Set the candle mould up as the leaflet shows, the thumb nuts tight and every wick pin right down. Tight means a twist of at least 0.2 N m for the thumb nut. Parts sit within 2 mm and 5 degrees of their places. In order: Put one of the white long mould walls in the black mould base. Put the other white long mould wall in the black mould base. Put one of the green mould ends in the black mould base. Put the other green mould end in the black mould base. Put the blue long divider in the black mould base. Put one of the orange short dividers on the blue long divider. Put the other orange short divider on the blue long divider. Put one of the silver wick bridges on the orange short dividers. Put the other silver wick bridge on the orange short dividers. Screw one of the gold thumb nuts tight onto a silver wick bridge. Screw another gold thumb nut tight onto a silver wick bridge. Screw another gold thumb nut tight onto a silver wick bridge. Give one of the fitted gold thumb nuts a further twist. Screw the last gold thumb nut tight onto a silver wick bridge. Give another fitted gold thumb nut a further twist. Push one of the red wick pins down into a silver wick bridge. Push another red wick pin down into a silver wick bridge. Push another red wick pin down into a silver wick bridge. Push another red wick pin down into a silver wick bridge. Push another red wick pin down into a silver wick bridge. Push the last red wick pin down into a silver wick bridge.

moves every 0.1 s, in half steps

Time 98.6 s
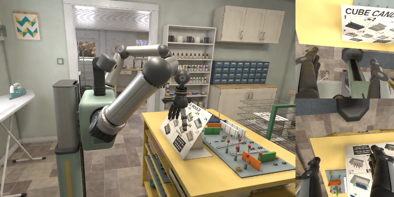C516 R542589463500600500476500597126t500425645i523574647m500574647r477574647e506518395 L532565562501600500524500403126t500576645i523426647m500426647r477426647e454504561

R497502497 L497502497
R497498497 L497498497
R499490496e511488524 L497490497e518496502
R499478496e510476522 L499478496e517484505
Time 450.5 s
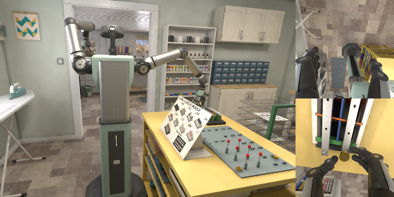C516 R628622653499600498415498448035t500473645i523524647m500526646r477598633e571503625 L352517691500600501597500523126t500576645i523426647m500426647r477426647e350456615

R497496497500480500500i500501500
Rr500504497
R499498498r500504496
Rr500503497
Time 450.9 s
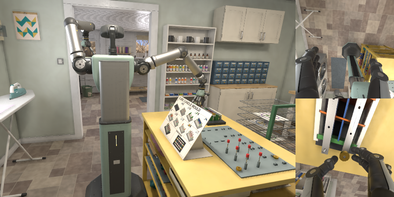C516 R628622653498600498417498445035t500473645i523525647m500525646r477602630e570502625 L352517691500600501597500523126t500576645i523426647m500426647r477426647e350456615

hold
Rt500502500i500498500m500499500
R499498498502498499500t500505500i500495500m500495500
Rt500509500i500491500m500492500
Rt500511500i500490500m500489500
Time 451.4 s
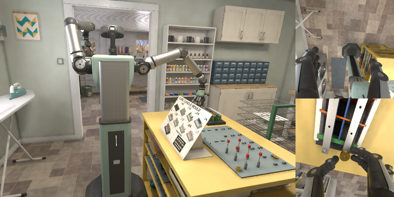C516 R628622653499600499417498444027t500477645i523521647m500522646r477603629e570502625 L352517691500600501597500523126t500576645i523426647m500426647r477426647e350456615

Rt500505500i500495500m500496500
Rt500501500m500499500
R497498499t500504498i500499499m500497499r500499501
Rt500508497i500495498m500493498r500494505
R499498498500506500500t500511496i500493497m500491497
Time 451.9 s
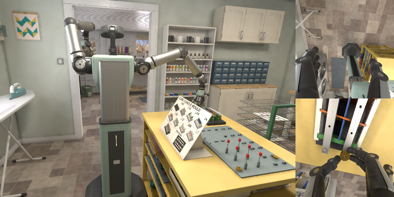C516 R628622653499600499417498444019t500481645i523514646m500519647r477601630e570502625 L352517691500600501597500523126t500576645i523426647m500426647r477426647e350456615

R501498497500538500500r500494505
R502496499500570500500t500510496i500494498m500490496r500494505
R504496499502586499500t500507498i500497500m500493498r500494505
R503496497502590499500r500493505e512524474
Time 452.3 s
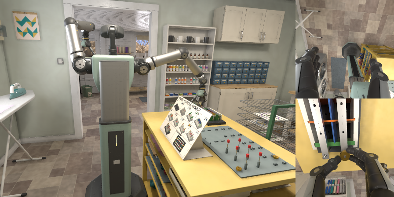C516 R629622653498600500401498484018t500482645i523513646m500518646r477594636e572505622 L353517691500600501597500523126t500576645i523426647m500426647r477426647e350456615

R503496497500588500500t500508497i500497499m500492497r500493504
R503498497500586500500t500509497i500495498m500491497r500495503
R503498497500588500500t500507498i500497499m500493498r500494503
R502498495502584499500t500508497i500497499m500492498r500493504
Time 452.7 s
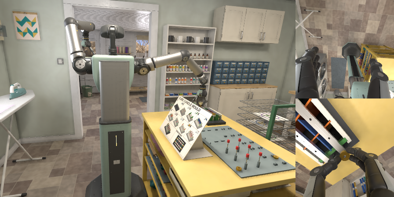C516 R630622653498600501412498548018t500482645i523513646m500518646r477587641e573509617 L352517691500600501597500523126t500576645i523426647m500426647r477426647e350456615

R501498496502552499500t500507497i500498499m500493498
R499496496500518500500r500495503
R499498498
hold
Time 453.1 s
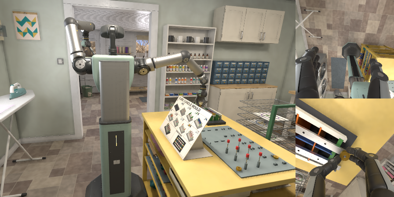C516 R630622653498600501426498567018t500482645i523513646m500518647r477580644e574510616 L352517691500600501597500523126t500576645i523426647m500426647r477426647e350456615

R499496498500506500500t500510497i500495499m500490497
R501496496502542499500t500513495i500493497m500488495r500500499
R502498493501574497500
R502496493499558498500t500511496i500494498m500489496r500499500
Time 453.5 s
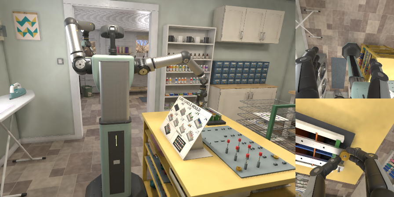C516 R631622652499600502447498585017t500483645i523512645m500517646r477579644e574512614 L352517691500600501597500523126t500576645i523426647m500426647r477426647e350456615

R500496494500524500500t500509497i500496499m500491497r500498501
hold
Rt500510496i500495498m500489496
Rt500512495i500493497m500488496
Rt500513495i500492497m500487496
hold
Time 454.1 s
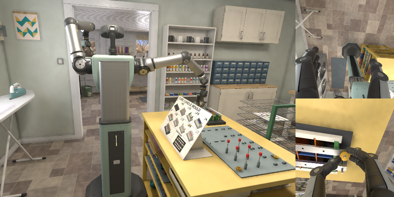C516 R631622652499600502456498590017t500483644i523513646m500518647r477577645e574512613 L352517691500600501597500523126t500576645i523426647m500426647r477426647e350456615

R501496496
Rm500487495
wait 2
R500496494500542500500
R501496491500578500500
R502496493500560500500
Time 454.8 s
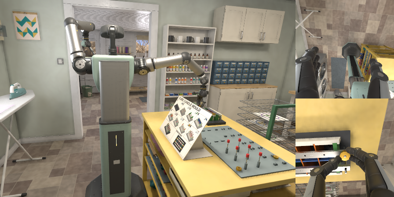C516 R631622651499600502483498598017t500483644i523513646m500518647r477577645e575514612 L352517691500600501597500523126t500576645i523426647m500426647r477426647e350456615

R500496494499524498500t500511496i500493498m500488496
Rt500512495i500492497m500486495
hold
R501496496500506500500
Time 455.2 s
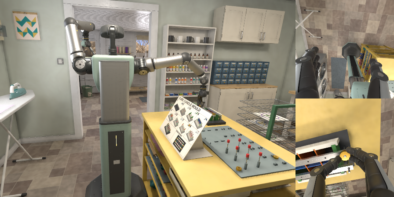C516 R631622651500600502493498600017t500483644i523513646m500518647r477577645e575514611 L352517691500600501597500523126t500576645i523426647m500426647r477426647e350456615

R500496494500542500500
R499496492502574499500
R499496492502556499500
R498498494500520500500t500510497i500494498m500490497
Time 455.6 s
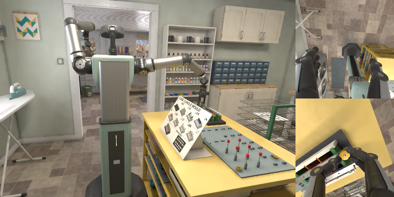C516 R631622651501600502529498596015t500484644i523513646m500516646r477577645e575516608 L353517691500600501597500523126t500576645i523426647m500426647r477426647e350456615

Rt500511496i500492497m500490496
R497496497m500489496
R497496497500506500500
R496496495500542500500
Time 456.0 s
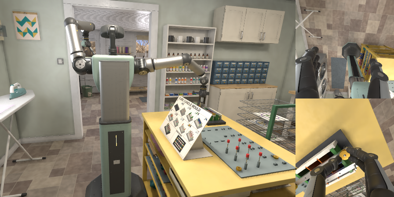C516 R631622650501600502532498595015t500484644i523513646m500516646r477577645e575516608 L352517692500600501597500523126t500576645i523426647m500426647r477426647e350456615

R495496491500576500500
R495496493500558500500
R497496497500522500500
hold
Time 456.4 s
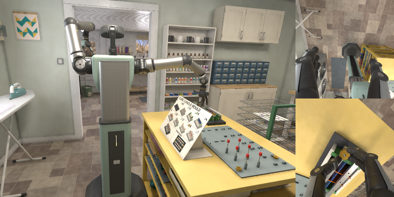C516 R631622650501600501564499577014t500484645i523513646m500516646r477577645e576518607 L352517691500600501597500523126t500576645i523426647m500426647r477426647e350456615

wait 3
R497496499
R496496501
hold
hold
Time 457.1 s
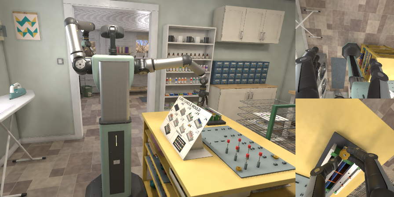C516 R631622650501600501564499577014t500483645i523513646m500515646r477577645e576518607 L353517691500600501597500523126t500576645i523426647m500426647r477426647e350456615

R493496498502544499500
R492496496502580499500
R493496498502560499500
hold
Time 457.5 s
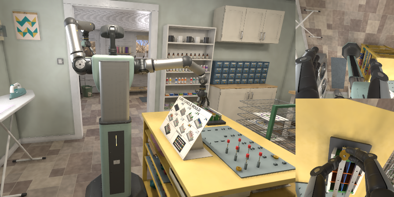C516 R630622650502600501588498548016t500483645i523511645m500517646r477577645e576520605 L352517691500600501597500523126t500576645i523426647m500426647r477426647e350456616

hold
R499496498500502500500
hold
R499496498500508500500t500513495i500495498
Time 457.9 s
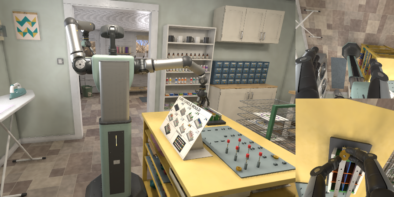C516 R630622650502600500588498547016t500483645i523511645m500517646r477577645e576521605 L352517691500600501597500523126t500576645i523426647m500426647r477426647e350456616

R497496497502544499500
R495496498502576499500
R497496497502558499500
R499496496500524500500i500497499m500487495
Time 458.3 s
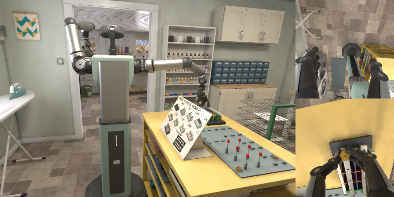C516 R629622650502600500599498513017t500483645i523509645m500518647r477577645e576523604 L352517691500600501597500523126t500576645i523426647m500426647r477426647e350456615

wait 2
Rt500510496i500498499m500489496
Rt500503499i500499500m500496499
Rt500499500i500501500m500501500
hold
Ri500502500m500501500
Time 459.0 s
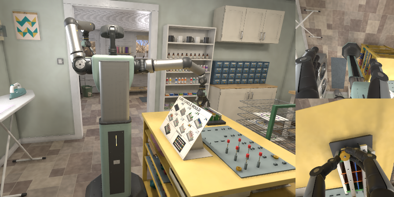C516 R629622650501600500599499511021t500481645i523509645m500520647r477577645e576523604 L352517691500600501597500523126t500576645i523426647m500426647r477426647e350456615

Rt500500499m500501500
Rt500498500i500505500m500503500
Rt500494499i500512500m500506499r500508496
Rt500491500i500517501m500506500r500515491
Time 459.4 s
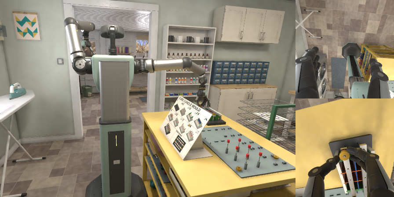C516 R629621649502600500599498511028t500477645i523517645m500523646r477581644e576523604 L352517691500600501597500523126t500576645i523426647m500426647r477426647e350456615

Rt500493500m500504500r500520488
Rt500497500i500506501m500501500r500516490
Rr500512492
Rr500506495
R499498498i500499500
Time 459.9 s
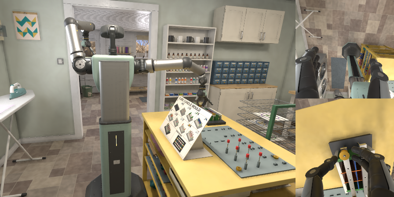C516 R629621649502600500599498511035t500473645i523526647m500525646r477600631e576523604 L352517691500600501597500523126t500576645i523426647m500426647r477426647e350456616

R499496498r500503497
R499484496
R499470496
R499458496r500503497
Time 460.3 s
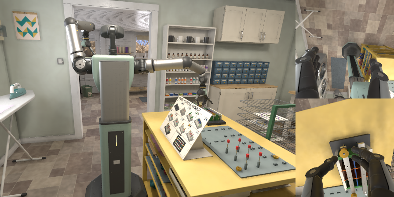C516 R629617649502600500599498511035t500473645i523525647m500525646r477600631e576522603 L352517691500600501597500523126t500576645i523426647m500426647r477426647e350456615

R497454497
R497462499
R497474499e498482505
Re498484505
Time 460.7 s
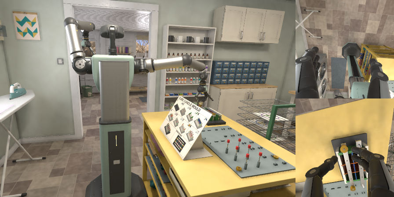C516 R629610649502600500599498511035t500473645i523525647m500525646r477600631e575518602 L352517691500600501597500523126t500576645i523426647m500426647r477426647e350456615

hold
R499498498
hold
hold
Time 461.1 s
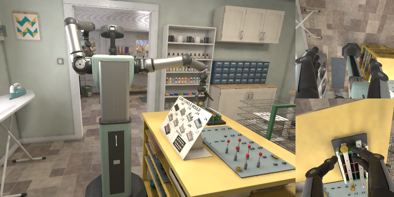C516 R629611649502600500599498511035t500473645i523525647m500525646r477600631e575517603 L352517691500600501597500523126t500576645i523426647m500426647r477426647e350456616

B497500500
B491501500
B484501500
B478502500
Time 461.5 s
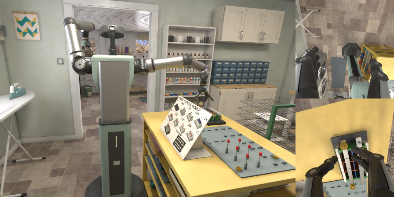C516 R630611645502600499599498511035t500473645i523525647m500525646r477600631e576517599 L353517687500600500597500523126t500576645i523426647m500426647r477426647e350456612

B472502500
B466503500
B461503501
B456503501
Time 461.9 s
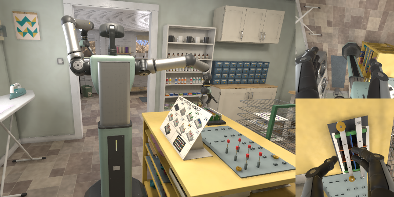C516 R632611630502600500599498511035t500473645i523525647m500525646r477600631e578517585 L355517671500600501597500523126t500576645i523426647m500426647r477426647e352456597

B450504500
B446504500
B441504500
B437505501
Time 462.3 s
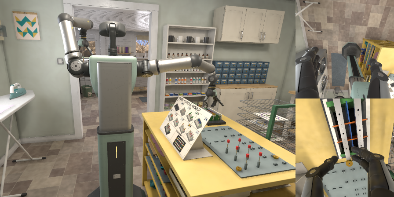C516 R637611608501600499599499511035t500473645i523525647m500525646r477600631e581517561 L361517650500600500597500523126t500576645i523426647m500426647r477426647e356456574

B433505502
B431505500
B430506500
B429506500
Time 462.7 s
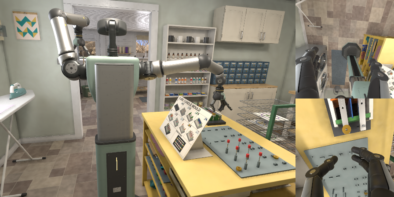C516 R641609575502600500599498511035t500473645i523525647m500525646r477600631e585516529 L363516616500600501597499523126t500576645i523426647m500426647r477426647e358456542

B427506500
B427505500
B428505500
B428505500
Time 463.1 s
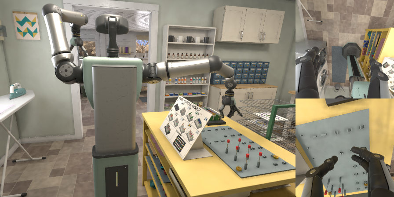C516 R647611546502600500599499511035t500473645i523525647m500525646r477600631e591516499 L370517587500600501597500523126t500576645i523426647m500426647r477426647e364456511

B428506501
B431506501
B430505501
B435505500
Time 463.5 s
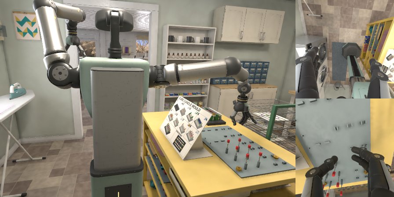C516 R653611515502600500599498511035t500473645i523525647m500525646r477600631e596516468 L376516555500600501597500523126t500576645i523426647m500426647r477426647e368456482

R484494504 B441505500
B444505500
B448504500
B453504500
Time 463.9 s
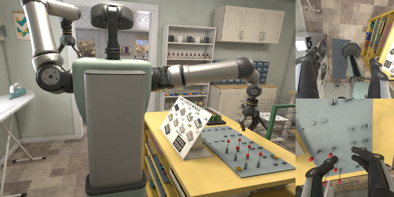C516 R655610492502600500599498511035t500473645i523525647m500525646r477600631e600515444 L378517532500600501597499524126t500576645i523426647m500426647r477426647e372457458

R497504497 B456503500
B462503500
B468502501
B475502501
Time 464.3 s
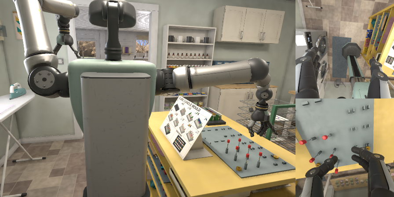C516 R658610477502600500599498512035t500473645i523525647m500525646r477600631e602515427 L381517516500600501597500524126t500576645i523426647m500426647r477426647e375457441

B481502500
B487501500
B493500500
hold
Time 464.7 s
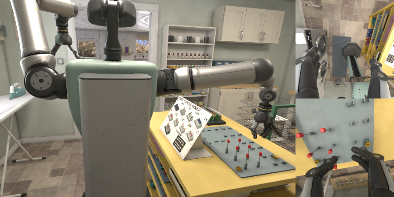C516 R659610472502600500599498512035t500473645i523525647m500525646r477600631e604515421 L381517512500600501597500524126t500576645i523426647m500426647r477426647e376457435

hold
hold
hold
hold
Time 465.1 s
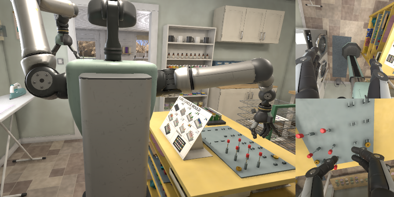C516 R659610473502600500599498512035t500473645i523525647m500525646r477600631e604515421 L381517513500600501597500524126t500576645i523426647m500426647r477426647e376457435

R494500496
hold
hold
R494500496500498500500 L499502496
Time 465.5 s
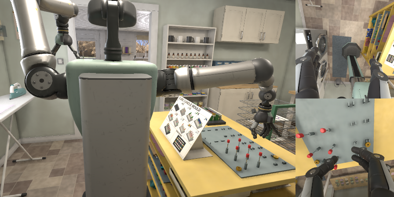C516 R659610473502600500599498512035t500473645i523525647m500525646r477600631e604515421 L381517512500600501597500524126t500576645i523426647m500426647r477426647e376457435

R489500493500484500500
R483502487500464500500 L496502495
R477502483500442500500
R473502480498426501500
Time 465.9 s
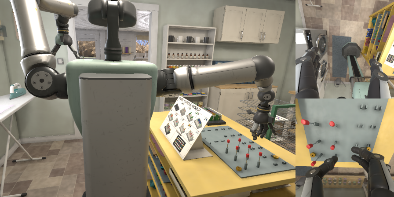C516 R656610470502600500590498543035t500473645i523525647m500525646r477600631e602513418 L381517512500600501597500524126t500576645i523426647m500426647r477426647e375457435

R468504477498418501500
R466506478499414503500
R468504477499412503500
R468504477498412501500
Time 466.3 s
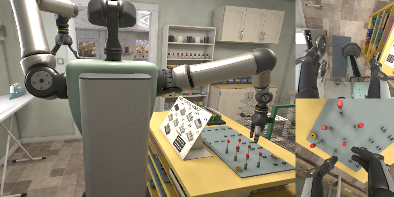C516 R650611466502600500546499589035t500473645i523525647m500525646r477600631e600506414 L381517512500600501597500524126t500576645i523426647m500426647r477426647e376457435

R466504476498410501500
R467504474498410501500
R468504476501412502500
R468504477501412502500
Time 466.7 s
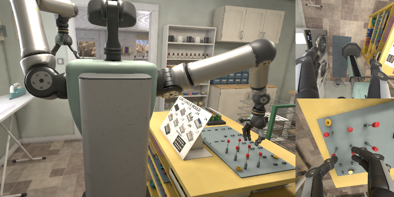C516 R643612462501600501481499598035t500473645i523525647m500525646r477600631e596499412 L381517512500600501597500524126t500576645i523426647m500426647r477426647e376457435

R468502477498410501500e500490517
R468502477498410501500
R468504477500410500500
R468504477500410500500
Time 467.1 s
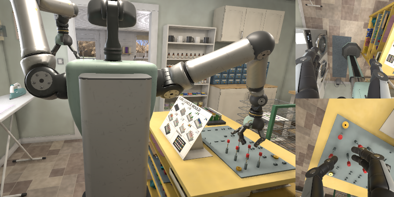C516 R637613457501600500423500564035t500473645i523525647m500525646r477600631e593492411 L381517512500600501597500524126t500576645i523426647m500426647r477426647e376457435

R468504476500410500500
R468504476500412500500
R468504476498410501500
R468504477498410501500
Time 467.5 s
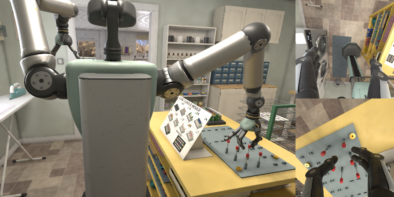C516 R630614453500600500400500502035t500473645i523525647m500525646r477600631e589485413 L381517512500600501597500524126t500576645i523426647m500426647r477426647e376457435

R470502477500412500500
R470502477500410500500e503496520
R468504477500412500500
R468506477500412500500
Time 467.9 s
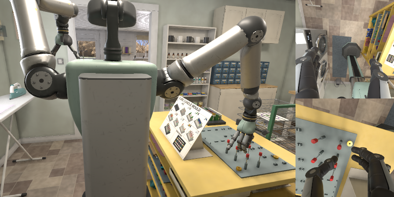C516 R624614448500600500420500440035t500473645i523525647m500525646r477600631e586480415 L381517512500600501597500524126t500576645i523426647m500426647r477426647e376457435

R470512477500416500500
R473520480500426500500
R479538484500444500500
R486554490500462500500
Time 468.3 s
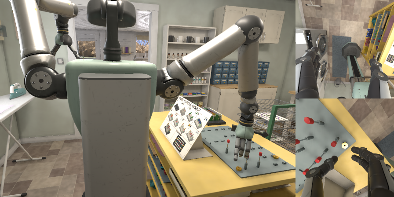C516 R619621445500600500459500409035t500473645i523525647m500525646r477600631e586479419 L381517512500600501597500524126t500576645i523426647m500426647r477426647e376457435

R491554493500480500500
R496540495500494500500
R499520496
hold
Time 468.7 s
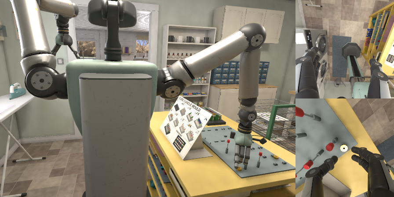C516 R619628445500600500464500407035t500473645i523525647m500525646r477600631e590485422 L382517512500600501597500524126t500576645i523426647m500426647r477426647e376457435

R497500497
hold
hold
hold
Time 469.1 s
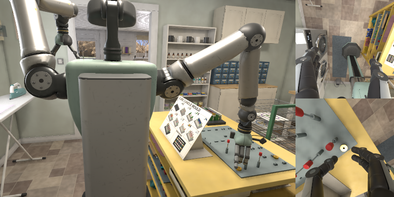C516 R619628445500600500464500407035t500473645i523525647m500525646r477600631e590485422 L381517512500600501597500524126t500576645i523426647m500426647r477426647e376457435

hold
hold
R497502497
R497504497
hold
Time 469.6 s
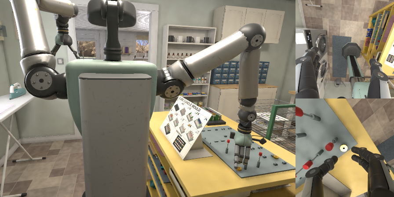C516 R619628445500600500464500407035t500473645i523525647m500525646r477600631e591485422 L381517512500600501597500524126t500576645i523426647m500426647r477426647e376457435

hold
R499500496
R499502496
R499518498
R500538500
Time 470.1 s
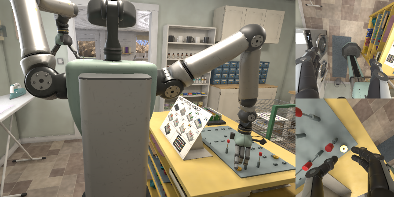C516 R619630445500600500464500407035t500473645i523525647m500525646r477600631e592486422 L381517512500600501597500524126t500576645i523426647m500426647r477426647e376457435

R500552500498500501500
R500554500e538564522
R499544496
R499528496
